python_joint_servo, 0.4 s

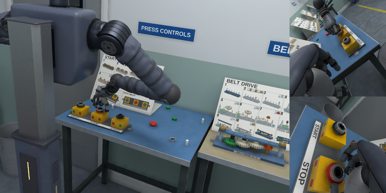R joints 31 41 -76 119 37 -51 4, 329 -29 60, 0 0 -100, 33 94 0, 30, tips 16 16 107, 16 78 107, 6 43 74, -10 40 66, -21 40 59. L joints 32 72 -48 86 129 -81 -102, 398 359 171, -5 -26 -97, 16 95 -26, 19, tips 15 -23 125, 15 -70 125, 6 -43 74, -10 -41 66, -22 -39 59. Torso joints 789. Camera -843 -676 700, 88 30 -38, 36 -93 8
right.servo_j([0.535, 0.708, -1.318, 2.074, 0.645, -0.882, 0.066])
right.gripper.move(0.030)
right.move_thumb(0.016, 0.016, 0.107)
right.move_index(0.016, 0.078, 0.107)
right.move_middle(0.006, 0.043, 0.074)
right.move_ring(-0.010, 0.040, 0.066)
right.move_little(-0.021, 0.040, 0.059)
left.servo_j([0.557, 1.262, -0.837, 1.499, 2.244, -1.413, -1.786])
left.gripper.move(0.019)
left.move_thumb(0.015, -0.023, 0.125)
left.move_index(0.015, -0.070, 0.125)
left.move_middle(0.006, -0.043, 0.074)
left.move_ring(-0.010, -0.041, 0.066)
left.move_little(-0.022, -0.039, 0.059)
torso.move(0.789)

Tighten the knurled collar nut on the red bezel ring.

right.servo_j([0.777, 0.680, -1.482, 1.935, 1.189, -0.835, -0.584])
right.move_index(0.017, 0.078, 0.108)
right.move_middle(0.006, 0.044, 0.074)
right.move_ring(-0.010, 0.040, 0.065)
left.move_ring(-0.010, -0.040, 0.065)
left.move_little(-0.021, -0.039, 0.059)
